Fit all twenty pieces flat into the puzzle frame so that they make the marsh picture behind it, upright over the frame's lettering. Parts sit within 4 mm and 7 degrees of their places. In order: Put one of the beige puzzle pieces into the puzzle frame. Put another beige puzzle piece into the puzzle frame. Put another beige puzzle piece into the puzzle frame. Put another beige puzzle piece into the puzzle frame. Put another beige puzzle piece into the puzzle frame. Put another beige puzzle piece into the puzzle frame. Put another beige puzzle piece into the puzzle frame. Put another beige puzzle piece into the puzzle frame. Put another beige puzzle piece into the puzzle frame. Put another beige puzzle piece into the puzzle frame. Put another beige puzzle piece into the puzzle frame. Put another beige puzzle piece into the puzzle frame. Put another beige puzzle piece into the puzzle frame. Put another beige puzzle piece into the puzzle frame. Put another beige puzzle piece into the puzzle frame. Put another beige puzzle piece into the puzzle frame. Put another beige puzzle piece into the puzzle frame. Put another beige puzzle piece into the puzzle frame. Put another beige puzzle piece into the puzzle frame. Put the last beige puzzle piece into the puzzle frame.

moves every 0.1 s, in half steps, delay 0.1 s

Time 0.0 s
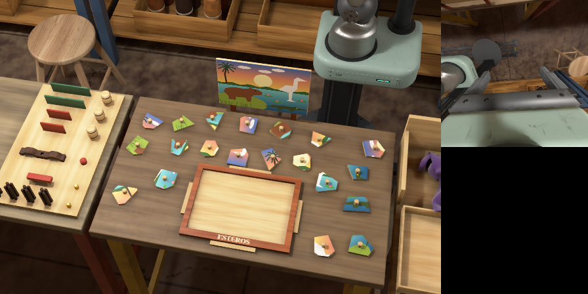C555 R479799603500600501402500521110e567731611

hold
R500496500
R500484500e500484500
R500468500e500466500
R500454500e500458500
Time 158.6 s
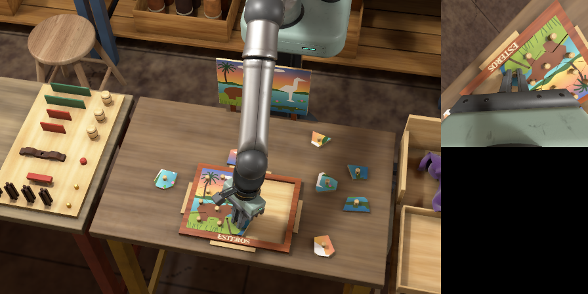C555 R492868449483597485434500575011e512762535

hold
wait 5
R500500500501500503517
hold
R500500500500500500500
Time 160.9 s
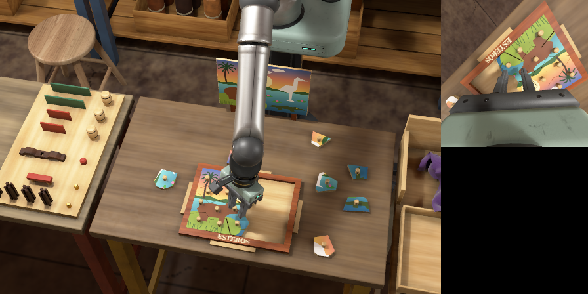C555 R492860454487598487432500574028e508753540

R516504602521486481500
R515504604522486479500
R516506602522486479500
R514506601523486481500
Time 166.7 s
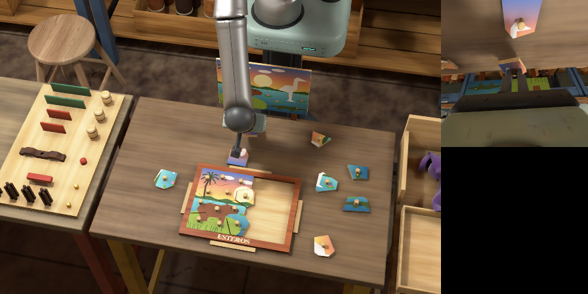C555 R502857523508583554401501514011e493742553

R505502461500464500500
R507502462497464501500
R508504460499462502500e517520479
R508502460500462500500e517520479
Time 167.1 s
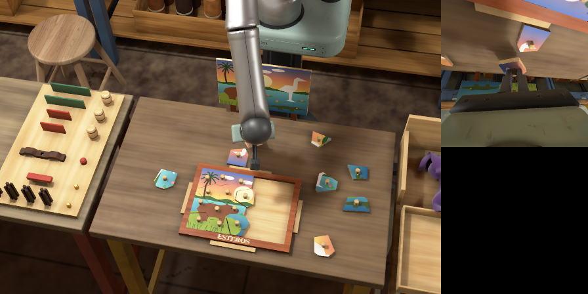C555 R503857514493583555401500486011e499746547

R508500460500464500500
R510498461500464500500
R510500461500464500500
R506502459499464502500
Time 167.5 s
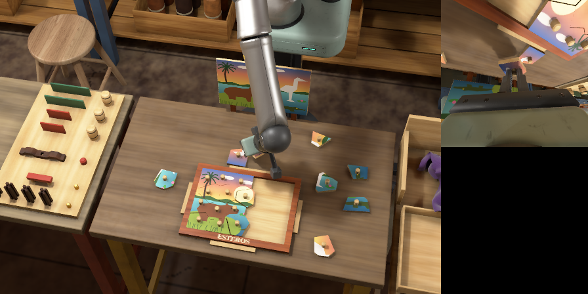C555 R505857506477583551409500459011e503750543

R507500457499464502500
R509498458500462500500
R509498458500462500500
R511500457500464500500
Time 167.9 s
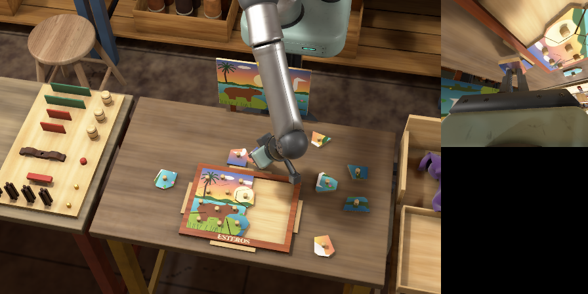C555 R506857496464583542424500435011e509753540

R510502456500464500500
R508500456498464499500
R507500457498464499500
R507504462499466502500
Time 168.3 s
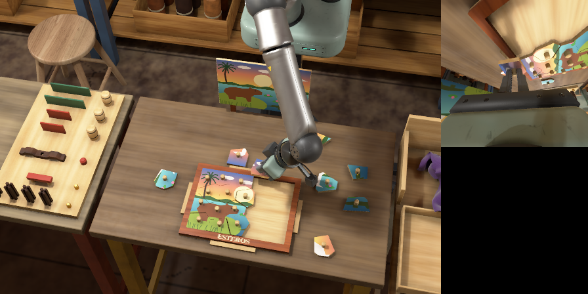C555 R508857487454583531445500417011e513755538

R507510468499472502500
R504518480500482500500
R502524490500492500500e497518492
R502524494
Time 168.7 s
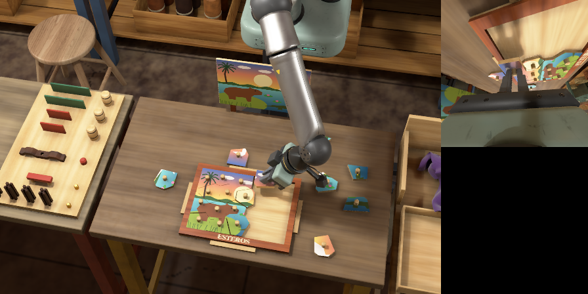C555 R509860480448583521463500407011e516758536

R501518498
R500510500498498499500
hold
R500502500500500500500
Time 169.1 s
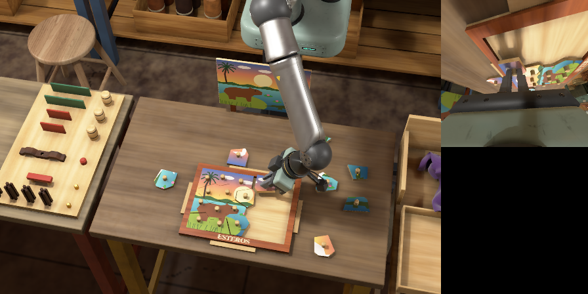C555 R509864479448583520465500406011e515760535

hold
hold
hold
R502502501
hold
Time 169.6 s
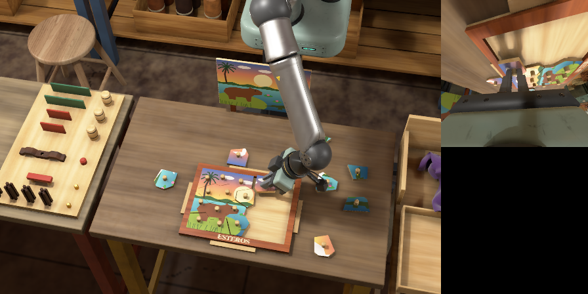C555 R509864479448583520465500407011e515761535

R501506503
R499508502
R499510502
R500510500
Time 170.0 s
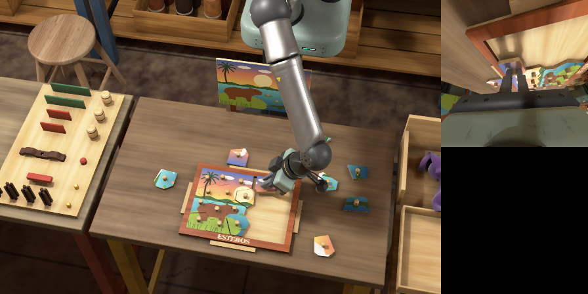C555 R509865479448583520465500407011e515761535

R499510502
R497506501
R495502502
R494500504
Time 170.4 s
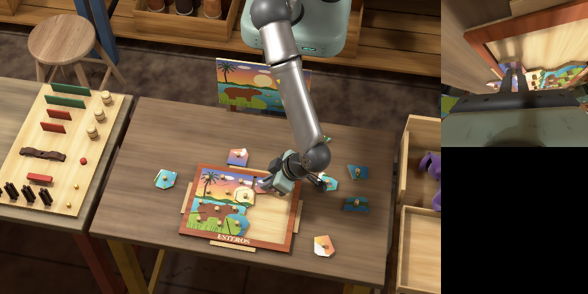C555 R509867480448583520465500407011e515762534

R494500504
R495500502
R495500502
hold
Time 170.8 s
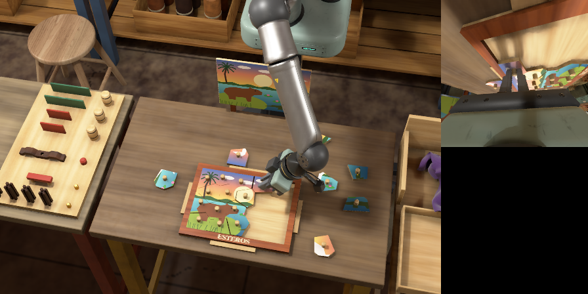C555 R508867480448583520465500406011e515761535

hold
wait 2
R500500500502502501517
hold
R500500500500500500500
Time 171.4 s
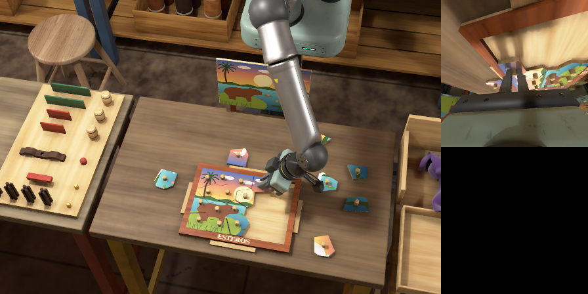C555 R507867481448583521464500407025e514762534

hold
hold
hold
R502498501
R502494501
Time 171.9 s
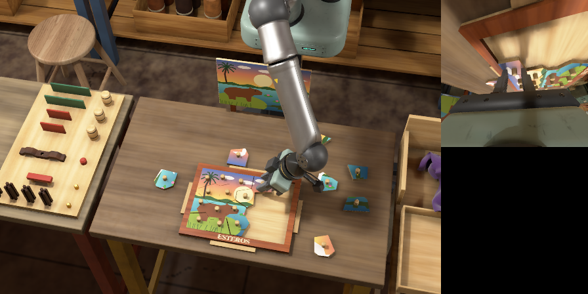C555 R507867481448583520464500407028e514762534

R503482499
R503472497501500498500
R505468493500504496500
R510468487498510495500
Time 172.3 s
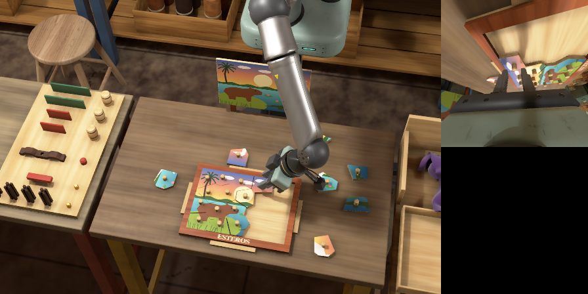C555 R508863480449583520464501407028e514759535

R521478476495518491500
R532490470493524486500
R536500465490528483500
R536502461488528482500
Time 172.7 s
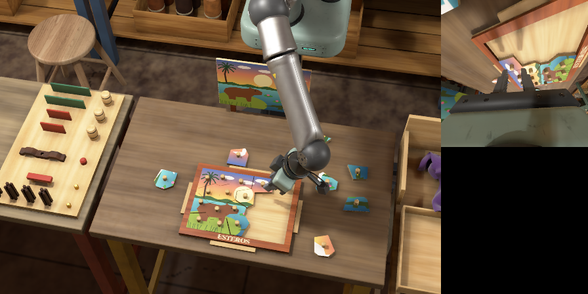C555 R514859475459588523450500413028e514760535

R537506459487528484500
R540506456487530484500
R540504456485530483500
R535502458485530485500
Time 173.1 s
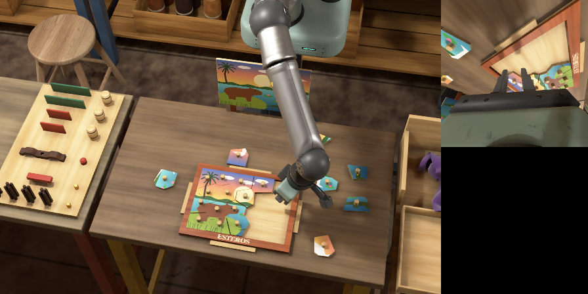C555 R523860466476595522432500427028e515767532

R531502457484530487500
R532504455484528487500
R532504455483528489500
R534504456480530490500
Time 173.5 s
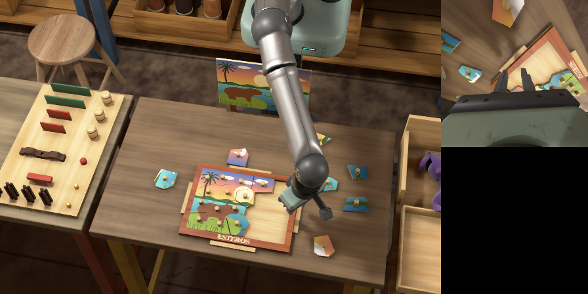C555 R529860457489598516419500441028e516772530

R533504453480530490500
R532504455482530490500
R532502455480530492500
R530500454479528493500
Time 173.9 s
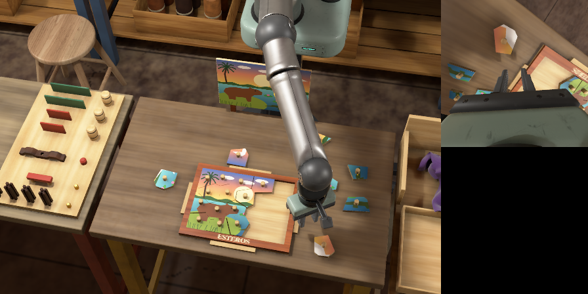C555 R538862446500600502407500464028e518776529

R528500453480528496500
R528506453482526497500
R525512465486520498500
R516516476490514498500
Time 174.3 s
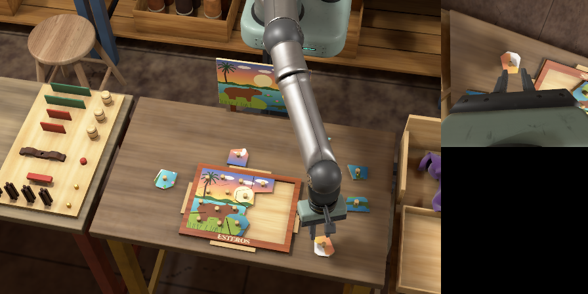C555 R545862436502599488401500484028e523778528

R509516489494506500500
R502516496
hold
hold
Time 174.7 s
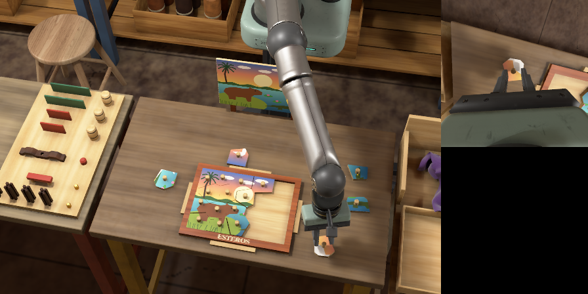C555 R547866434502599484401500488028e525781528

hold
R500500500
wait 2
R502502501
R503506499500502500500
R503512497
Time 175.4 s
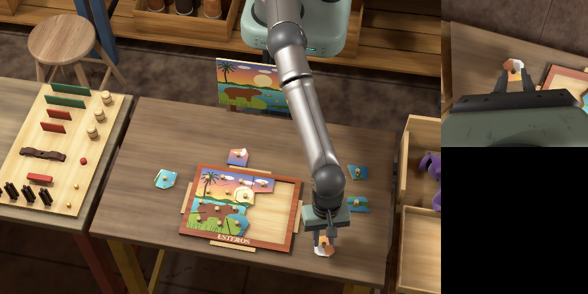C555 R547866434502599484401500488028e525781528

R503516497
R504516502e494512498
R502514501
R498510499
